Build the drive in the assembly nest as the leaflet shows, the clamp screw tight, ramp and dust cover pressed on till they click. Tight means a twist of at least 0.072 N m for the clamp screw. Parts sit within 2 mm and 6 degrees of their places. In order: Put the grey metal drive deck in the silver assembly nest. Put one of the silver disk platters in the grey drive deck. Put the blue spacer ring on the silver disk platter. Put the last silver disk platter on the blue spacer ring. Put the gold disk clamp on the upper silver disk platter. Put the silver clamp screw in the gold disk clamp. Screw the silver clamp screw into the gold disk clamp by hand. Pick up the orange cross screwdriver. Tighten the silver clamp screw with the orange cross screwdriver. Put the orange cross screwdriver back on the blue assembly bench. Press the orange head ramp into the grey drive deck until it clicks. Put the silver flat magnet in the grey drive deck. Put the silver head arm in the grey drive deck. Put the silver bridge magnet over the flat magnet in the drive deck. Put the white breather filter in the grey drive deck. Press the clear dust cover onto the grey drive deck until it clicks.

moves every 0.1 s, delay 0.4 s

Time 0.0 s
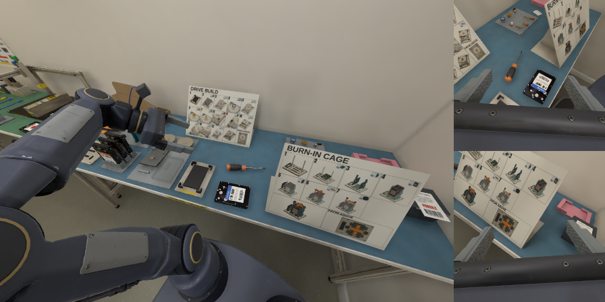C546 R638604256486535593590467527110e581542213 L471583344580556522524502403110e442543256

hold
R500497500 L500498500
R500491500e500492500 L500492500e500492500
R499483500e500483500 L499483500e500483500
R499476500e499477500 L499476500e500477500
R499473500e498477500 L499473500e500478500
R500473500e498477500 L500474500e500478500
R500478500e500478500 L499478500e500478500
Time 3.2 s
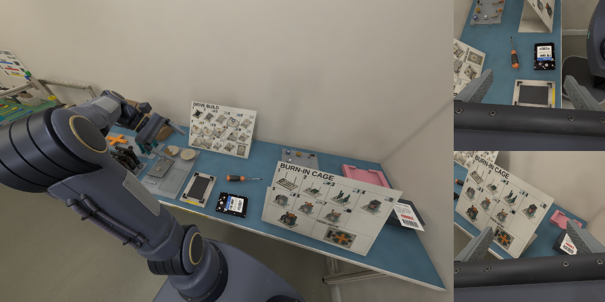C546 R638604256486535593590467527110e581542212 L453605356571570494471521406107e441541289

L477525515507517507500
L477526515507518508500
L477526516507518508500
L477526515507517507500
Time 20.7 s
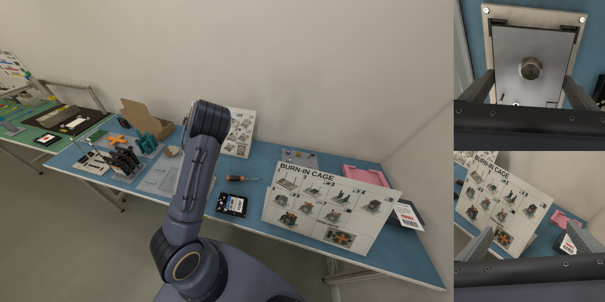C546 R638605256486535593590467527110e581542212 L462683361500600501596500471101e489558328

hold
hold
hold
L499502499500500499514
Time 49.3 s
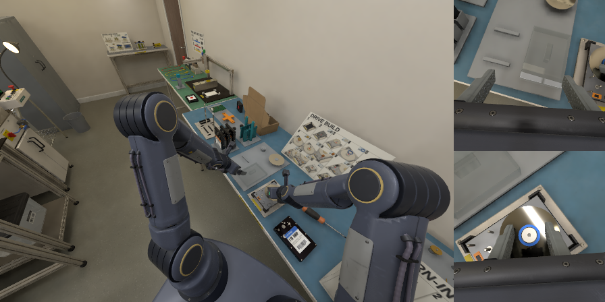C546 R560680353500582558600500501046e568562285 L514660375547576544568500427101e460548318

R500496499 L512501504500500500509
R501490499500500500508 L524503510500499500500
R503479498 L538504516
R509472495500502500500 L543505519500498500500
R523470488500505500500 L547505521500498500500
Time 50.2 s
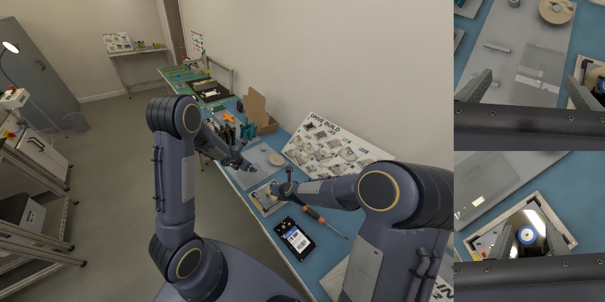C546 R563671352501582557600500499047e566557280 L529662383547577544569499428110e472551323

R547479477500510500500 L545506522
R549478476500511500500 L546505521501498500500
R549478476500511500500 L544505520
R549478477500510500500 L535504516500498499500
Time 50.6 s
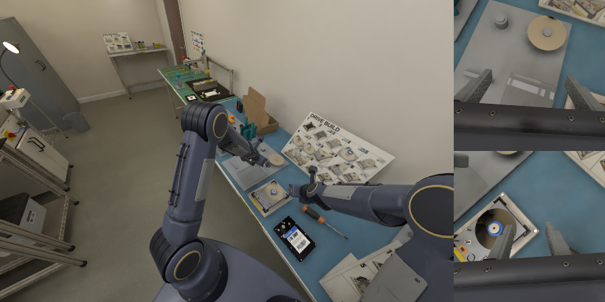C546 R581662343508582557599500486047e571549268 L549665392545577545571500430110e486558329

R548479477499510499500 L523503511
R549479477499511499500e502495482 L511501506
R549478477500511500500e504496483 L504499502501500500500
R549478476500510500500e505497485
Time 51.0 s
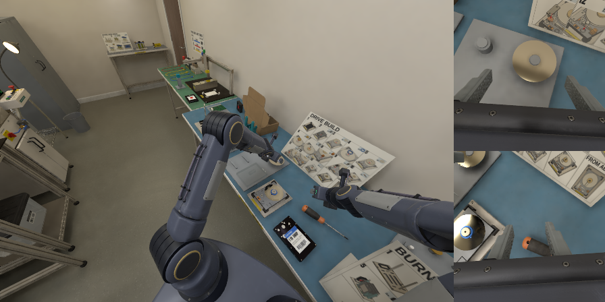C546 R601653334516582555596501472047e575544256 L567668401544577547573500431110e497568335

R549479476500510500500
R549488476500511499500
R550500476500511499500
R549511477500510499500
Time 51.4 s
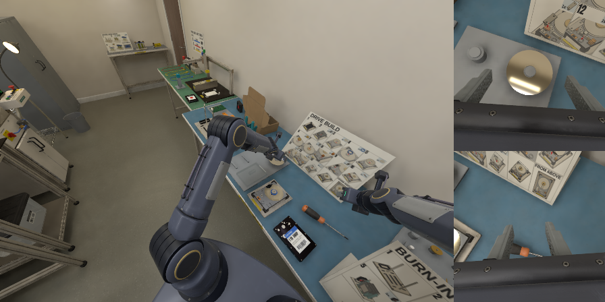C546 R619646326523582552591500459047e576542247 L572668403544577547574499432110e500573337

R548518477500510500500
R546521477500510500500
R547522476500510500500
R547522476500510499500
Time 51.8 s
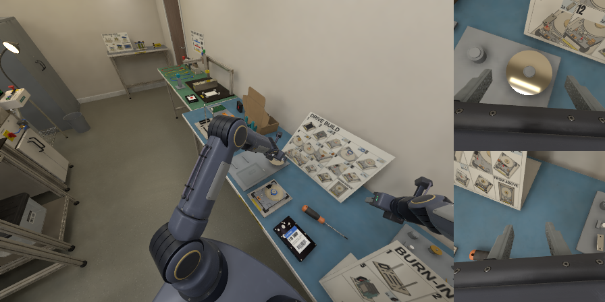C546 R642642315531582548583500445047e580542244 L572668403544577547574500432110e500573337

R546521477500510499500
R547522476500510500500
R547521477500510500500
R547521476500510499500
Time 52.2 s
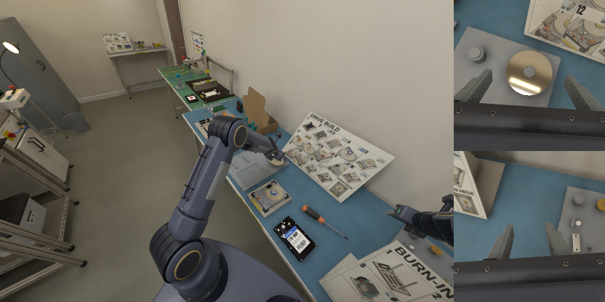C546 R662651306537582543575500434047e591548247 L572668403544577547574500432110e500573337

R546521477500510499500
R544520477500510500500
R543520478500510500500e526529504
R534515483501508499500e521524502
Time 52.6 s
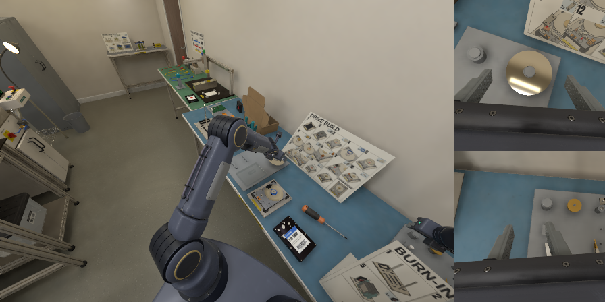C546 R682660296543582537565500424047e603556250 L572668403544577547574500432110e500573337

R524511487501505499500e514519502
R512504493500502499500e507511504
Re502505502
hold
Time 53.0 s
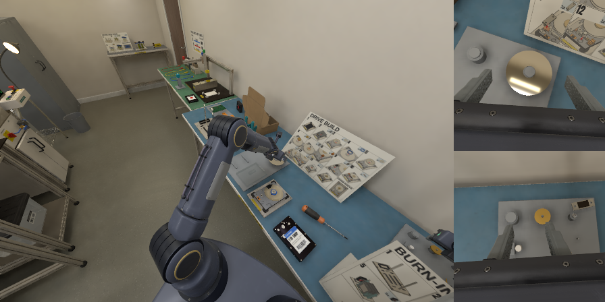C546 R700669287548582531554500416047e614567252 L572668403544577547574500432110e500573337

hold
hold
hold
R497499501
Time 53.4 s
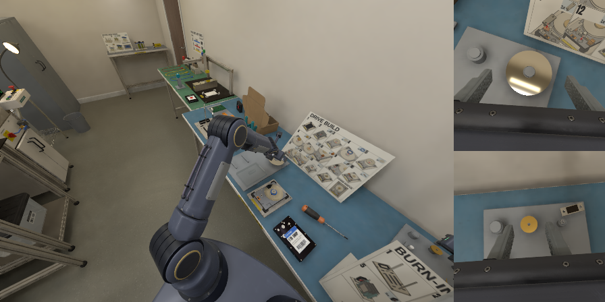C546 R705671285549582529551500414047e617572253 L572668403544577547574500432110e499572337

hold
hold
R498498499
hold
hold
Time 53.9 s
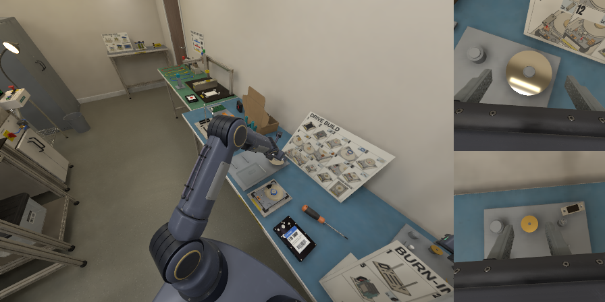C546 R704671285549582529551500414047e617572253 L572668403544577547574500432110e499573337

L505507506e507511505
L511516513
L513523515
R499499500 L510523512
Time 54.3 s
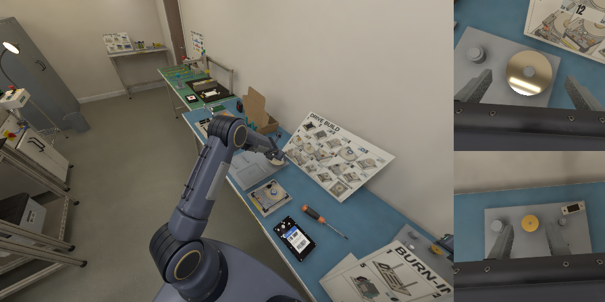C546 R704671285549582529551500414047e617572253 L572668403544577547574500432110e499573337

L506519506
L501515501
L499508499
hold
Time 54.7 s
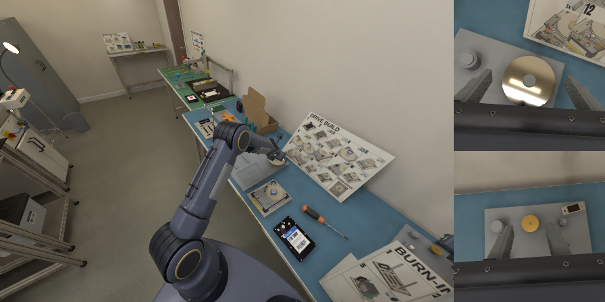C546 R704671285549582529551500414047e617572252 L576675408543577547574500432110e503580340

hold
L499499499500500500473
hold
hold
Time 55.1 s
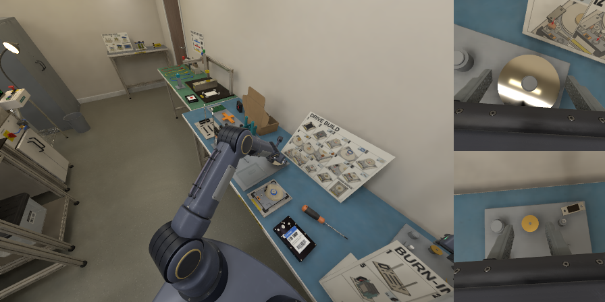C546 R704671285549582529551500414047e617572253 L577681409544577547574500432110e505585342

hold
hold
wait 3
L498497500
L498488500
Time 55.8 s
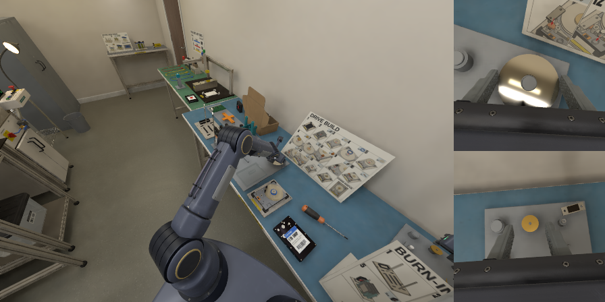C546 R704671285549582529551500414047e617572253 L577681409544577547574500432092e505585342

L499478500
L499474499
L499478499
L499487500
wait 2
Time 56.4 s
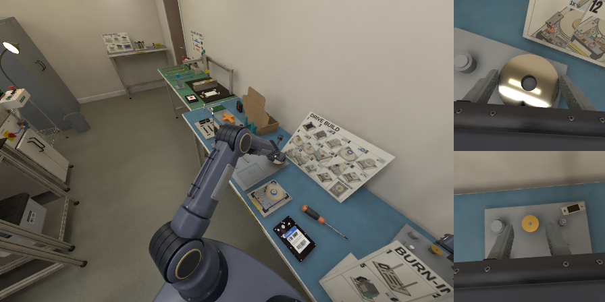C546 R704671285549582529551500414047e617572252 L577676409544577547574500432092e504583341

L498499499
hold
hold
L496499488500502500500
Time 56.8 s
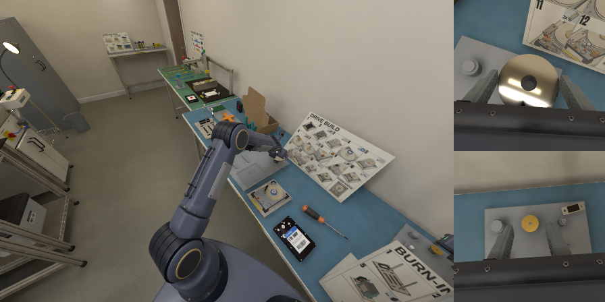C546 R704671285549582529551500414047e617572253 L577671409543577547574500432092e501580341

L492499474500504500500
L488499461500506500500
L486499454500506500500
L485499450500507500500
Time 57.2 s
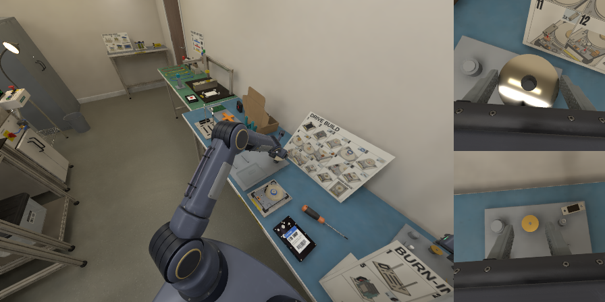C546 R704671285549582529551500414047e617572253 L577671409544577547574500432092e501580341

L485500448500507500500
L484500449500507500500
L484500450500507500500e507481471
L484500449500508500500e504483473
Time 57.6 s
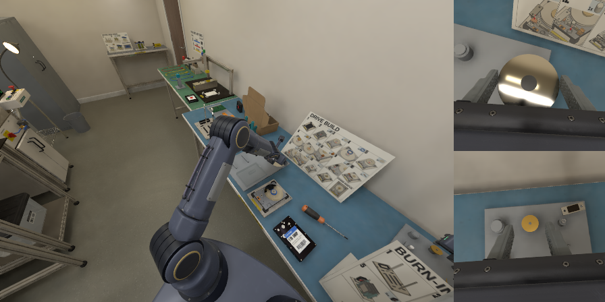C546 R704671285549582529551500414047e617572253 L574671398546576545569500428092e502571334

L484501449500508500500
L486503452499507500500
L487507458499506500500
L491513472500504500500
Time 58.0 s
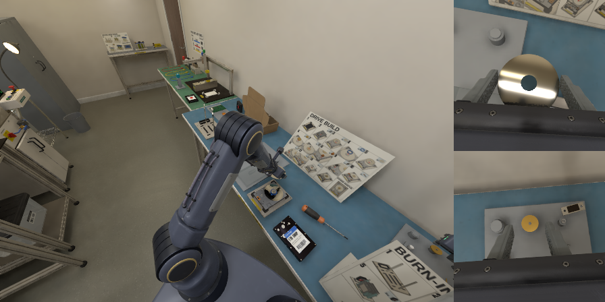C546 R704671285549582529551500414047e617572253 L568670375551576539561500421092e506561320

L495517486
L498513495
hold
hold
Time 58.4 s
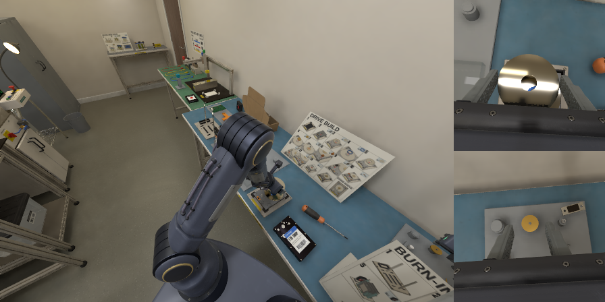C546 R704671285549582529551500414047e617572253 L562672355555576534552500415092e509556309

hold
L499500500
L499501500
L499502500
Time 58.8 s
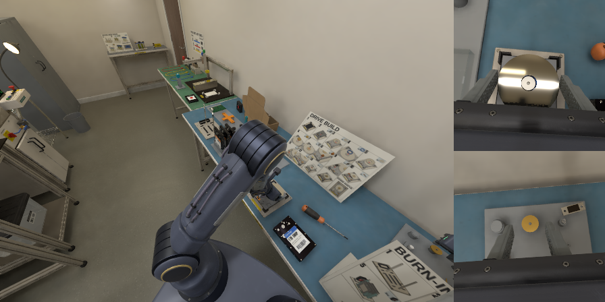C546 R704671285549582529551500414047e617572253 L561677352556576533551500414092e514559307

L499502500
L499503500
L498503500
L498504500
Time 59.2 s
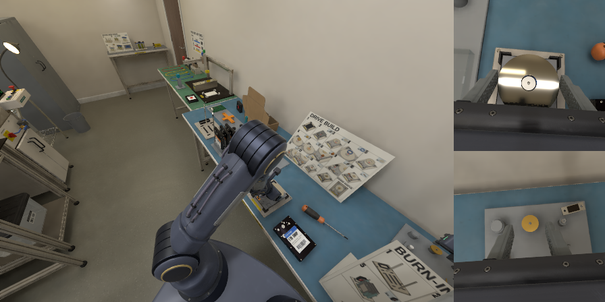C546 R704671285549582529551500414047e617572253 L561677352556576533551500414092e514559307

L498504499
hold
hold
L499502499499500501514
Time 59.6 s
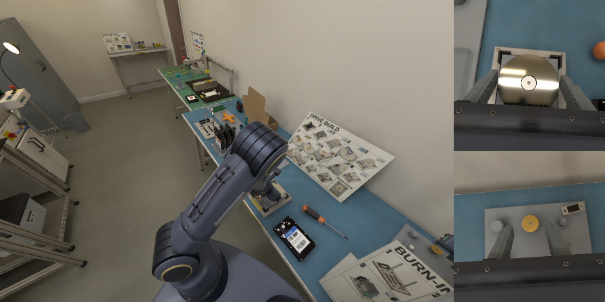C546 R704671285549582529551500414047e617572253 L561678352556576533551500414092e516560308

L499502499499500501509
hold
R499499500
hold
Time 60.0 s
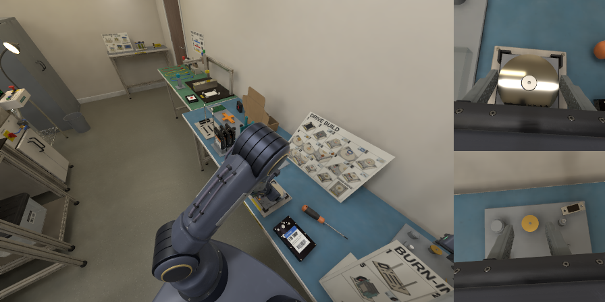C546 R704671285549582529551500414047e617572253 L561679352556576533551500414092e516561308

hold
L498499500
hold
hold
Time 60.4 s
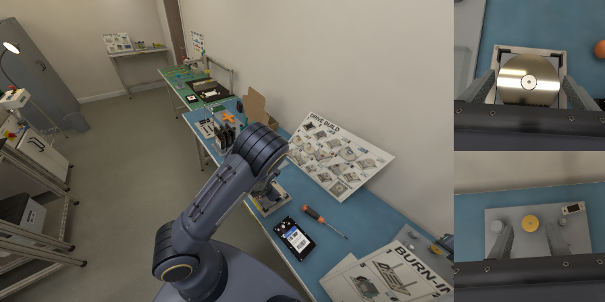C546 R704671285549582529551500414047e617572253 L561680352555577533551500414104e516561308

hold
R506505504500501500500 L499494499
R512511507 L498488500
R513517508 L495479501
R509517505 L489474505500499500500
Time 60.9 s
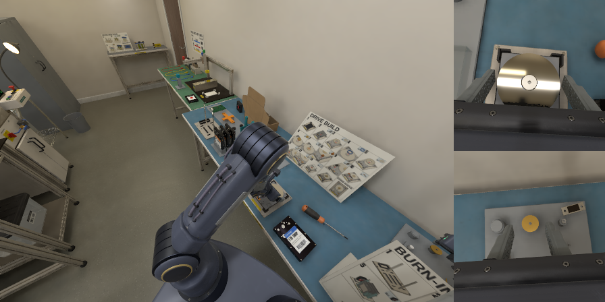C546 R704671285549582529551500414047e617572253 L561680352555577533551500414101e516561308

R503515503 L474475512500497500500
R500511500501500500474 L458481520500496500500
R499506499 L449486524500495500500
L448488525500495500500
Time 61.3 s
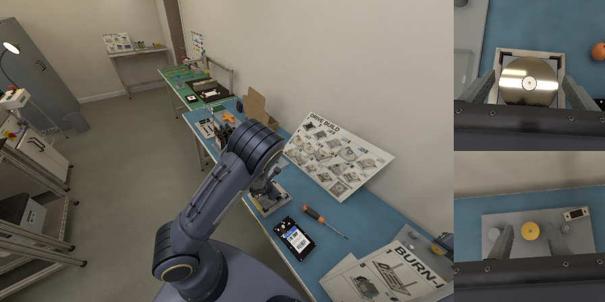C546 R708675287549582529550500414047e620577256 L560675352555577533551500414101e512558308

R499499500 L449488525500495500500
L449488524500495500500
L449488524500494500500
L453489522500495500500
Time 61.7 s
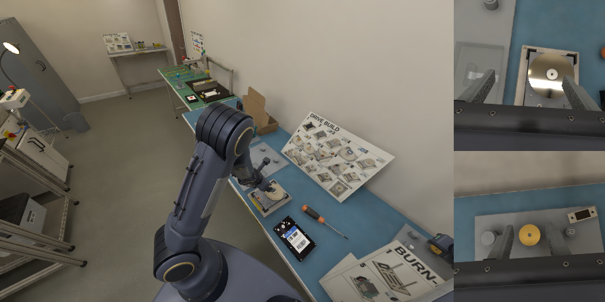C546 R710681288549582529551501414047e622582256 L546667359553577535555500417101e496550312

L461491519500496500500
L471493514501497500500
L485496507
R499497499
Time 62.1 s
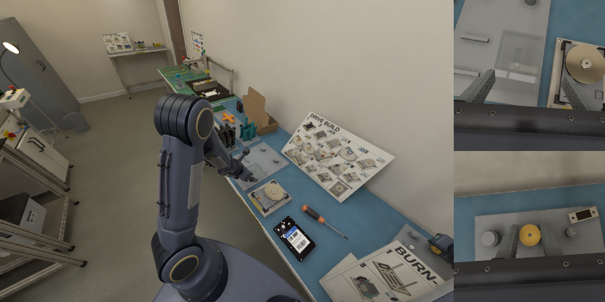C546 R710681288549582529551501414032e623582256 L526662369551577539561500421101e476547316

R499488499 L499499500
R499477500
R499473500
R498477500
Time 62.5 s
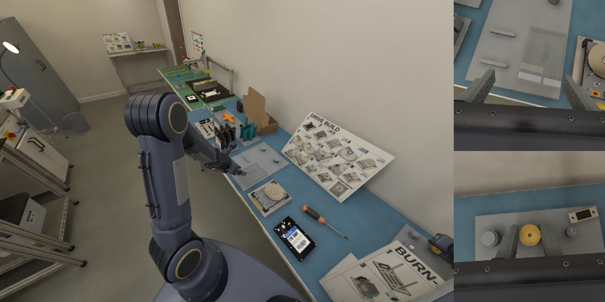C546 R710681288549582529551501414032e623582256 L514660375549576542565500424101e465547317

R499486499 L499500499
hold
hold
hold
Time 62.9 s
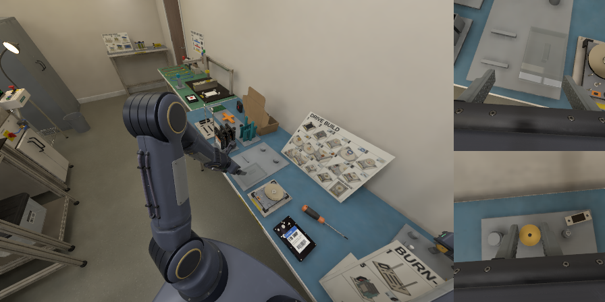C546 R710674288549582529551501414032e620578256 L514659375549576542565500424101e465547317

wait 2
R487494505500498500500
R473489511500495499500
R461483517500492499500
R454481519499491500500
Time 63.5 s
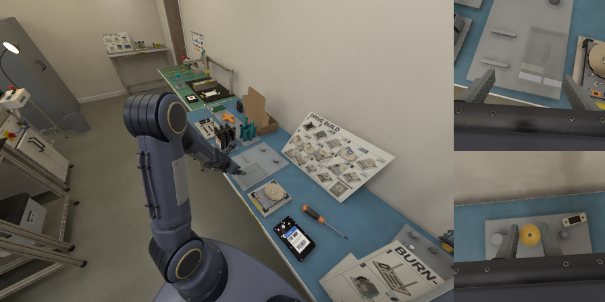C546 R710671288549582529551501414032e619576257 L514659375549576542565500424101e465547317

R450479521500490501500
R450480522500490501500
R450480521500490500500
R449480521500490500500
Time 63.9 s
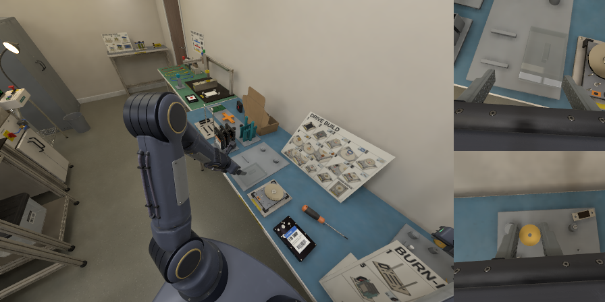C546 R701667292548581532556500417032e614569255 L514659375549576542565500424101e465547317

R449479521500490500500
R450479521500490501500
R450480521500490501500
R449480521500490500500
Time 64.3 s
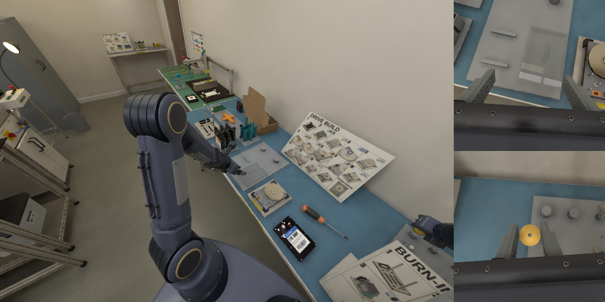C546 R681659301543582538567500426032e604558253 L514659375549577542565500424101e465547317

R450481521500490500500e475486494
R449483522500489500500e476488494
R448489522500489500500e478491497
R448495522500490500500e481493501
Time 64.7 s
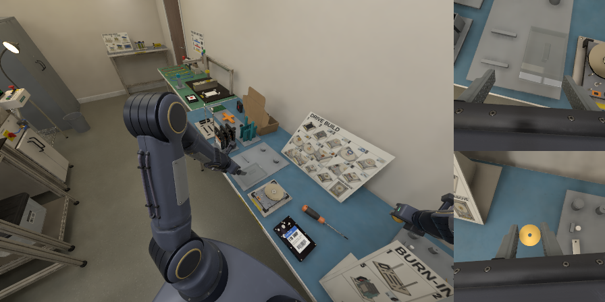C546 R663652309538582544575500434032e592549250 L514660375549577542565500424101e465547317

R447502522500489500500
R448508521500489500500
R448514521500490500500
R449517520500490501500
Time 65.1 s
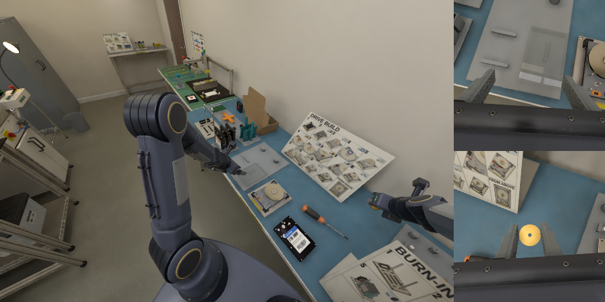C546 R640644319530582549585500448032e582544248 L514659375549577542565500424101e465547317

R449519520500490501500
R450519520500490500500
R450519520500490500500
R449519520500489500500
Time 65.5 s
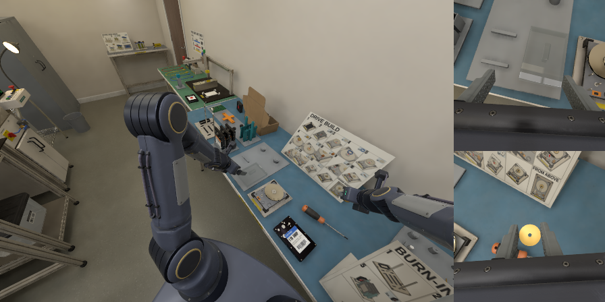C546 R619648328523582553592499461032e577543251 L514660375549576542565500424101e466547317

R449519520500489500500
R450519520501490500500
R450519520501490501500
R450519519500490501500
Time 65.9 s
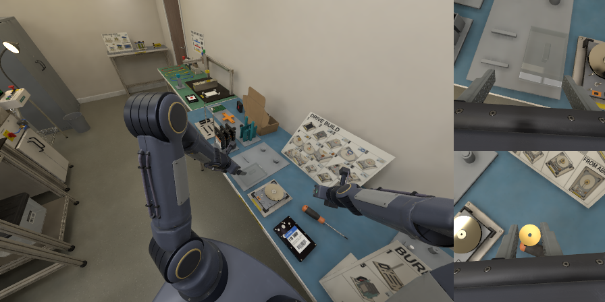C546 R598656337515582555597500474032e574546259 L514660375549576542565500424101e466547317

R453519518500491500500
R458520516500491500500
R471522511501494500500e494518523
R486521505501497500500
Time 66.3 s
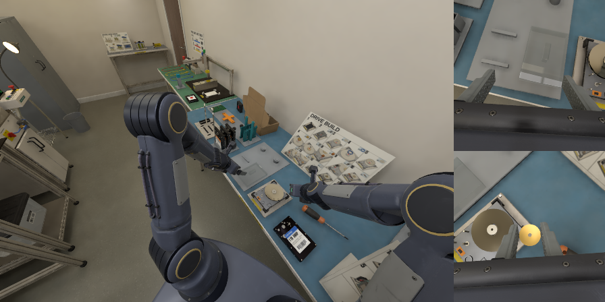C546 R580663345508582557599499487032e571550270 L514660375549576542565500424101e466547317

R495513501
R500504499
hold
hold
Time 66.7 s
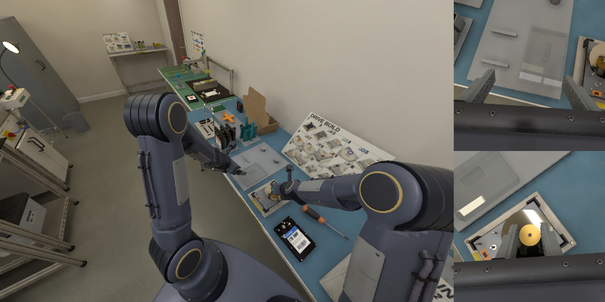C546 R561673352500582557600499500032e566557280 L514660375549576542565500424101e466547316

hold
hold
R501499498
R502500498
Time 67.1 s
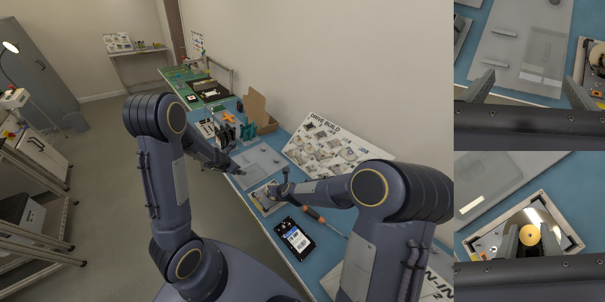C546 R560676353500582558600500501032e566559283 L514659375549576542565500424101e465547316

hold
hold
hold
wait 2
R500500499
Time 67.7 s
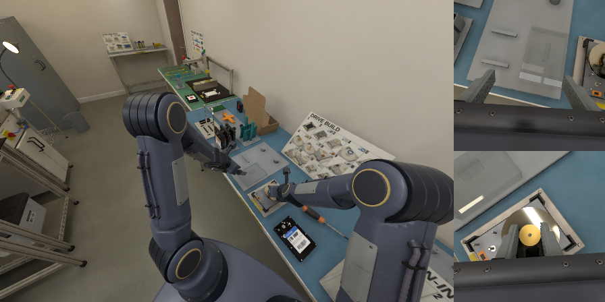C546 R560676353500582558600500501032e567559283 L514659375549576542565500424101e465547316

R500501499
R500504499
R500506499
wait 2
R500501498499500500514
R500501498499500500507
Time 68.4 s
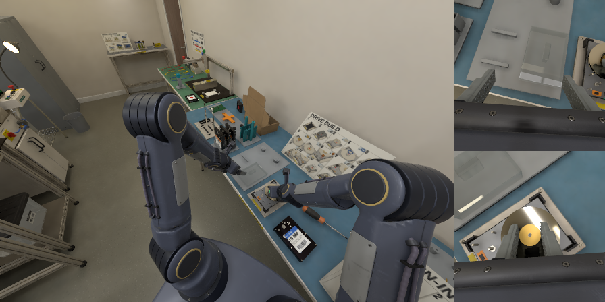C546 R560678353500582557600500501032e567560283 L514659375549576542565500424101e465547316

hold
hold
hold
R500501499
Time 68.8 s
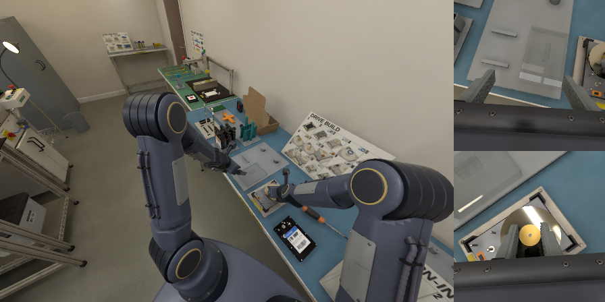C546 R560678353500582557600500501032e568560284 L514659375549576542565500424101e465547316

hold
hold
R500496499
R501489499500500500481
